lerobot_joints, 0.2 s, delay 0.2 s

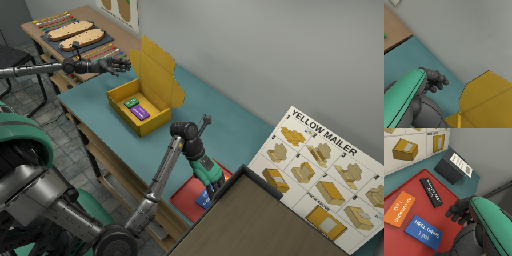R joints 19 55 -4 110 20 -115 86, 432 -482 104, -2 0 -100, 12 -99 0, 66, tips 15 6 125, 21 88 125, 4 87 125, -13 88 122, -28 90 109. L joints 18 46 -28 101 62 -11 77, 583 153 109, 38 -92 -10, -91 -40 15, 88, tips 15 5 124, 21 -99 125, 4 -98 126, -13 -99 122, -28 -99 105. Torso joints 272. Base. Camera 73 -651 826, 52 38 -76, 68 -73 10
{"right_j1.pos": 19.1, "right_j2.pos": 55.1, "right_j3.pos": -3.7, "right_j4.pos": 109.7, "right_j5.pos": 20.2, "right_j6.pos": -114.9, "right_j7.pos": 85.8, "right_grip.pos": 69, "right_thumb_x.pos": 15.0, "right_thumb_y.pos": 6.2, "right_thumb_z.pos": 124.7, "right_index_x.pos": 21.5, "right_index_y.pos": 87.5, "right_index_z.pos": 125.5, "right_middle_x.pos": 4.0, "right_middle_y.pos": 87.2, "right_middle_z.pos": 125.2, "right_ring_x.pos": -12.6, "right_ring_y.pos": 87.6, "right_ring_z.pos": 121.9, "right_little_x.pos": -27.6, "right_little_y.pos": 89.5, "right_little_z.pos": 109.1, "left_j1.pos": 18.0, "left_j2.pos": 46.0, "left_j3.pos": -27.5, "left_j4.pos": 101.4, "left_j5.pos": 62.4, "left_j6.pos": -10.6, "left_j7.pos": 77.3, "left_grip.pos": 92, "left_thumb_x.pos": 14.7, "left_thumb_y.pos": 4.8, "left_thumb_z.pos": 124.2, "left_index_x.pos": 21.3, "left_index_y.pos": -98.8, "left_index_z.pos": 125.0, "left_middle_x.pos": 3.8, "left_middle_y.pos": -98.5, "left_middle_z.pos": 125.7, "left_ring_x.pos": -12.9, "left_ring_y.pos": -98.8, "left_ring_z.pos": 122.1, "left_little_x.pos": -28.2, "left_little_y.pos": -98.9, "left_little_z.pos": 105.2, "t1.pos": 271.9, "forward.pos": 0.0, "left.pos": 0.0, "turn_left.pos": 0.0}

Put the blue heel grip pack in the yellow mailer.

{"right_j1.pos": 16.1, "right_j2.pos": 52.6, "right_j3.pos": -7.9, "right_j4.pos": 102.4, "right_j5.pos": 16.8, "right_j6.pos": -104.7, "right_j7.pos": 88.5, "right_grip.pos": 64, "right_thumb_x.pos": 15.1, "right_thumb_y.pos": 9.1, "right_thumb_z.pos": 124.7, "right_index_x.pos": 21.3, "right_index_y.pos": 84.6, "right_index_z.pos": 125.5, "right_middle_x.pos": 4.0, "right_middle_y.pos": 84.6, "right_middle_z.pos": 125.2, "right_ring_x.pos": -12.6, "right_ring_y.pos": 84.5, "right_ring_z.pos": 121.9, "right_little_x.pos": -27.4, "right_little_y.pos": 86.6, "right_little_z.pos": 108.3, "left_j1.pos": 17.9, "left_j2.pos": 46.1, "left_j3.pos": -27.5, "left_j4.pos": 101.4, "left_j5.pos": 62.4, "left_j6.pos": -10.5, "left_j7.pos": 77.3, "left_grip.pos": 92, "left_thumb_x.pos": 14.5, "left_thumb_y.pos": 4.3, "left_thumb_z.pos": 124.6, "left_index_x.pos": 21.0, "left_index_y.pos": -98.7, "left_index_z.pos": 124.8, "left_middle_x.pos": 3.7, "left_middle_y.pos": -98.5, "left_middle_z.pos": 125.7, "left_ring_x.pos": -12.9, "left_ring_y.pos": -98.9, "left_ring_z.pos": 122.1, "left_little_x.pos": -28.4, "left_little_y.pos": -98.6, "left_little_z.pos": 105.3, "t1.pos": 272.1, "forward.pos": 0.2, "left.pos": 0.0, "turn_left.pos": 0.0}
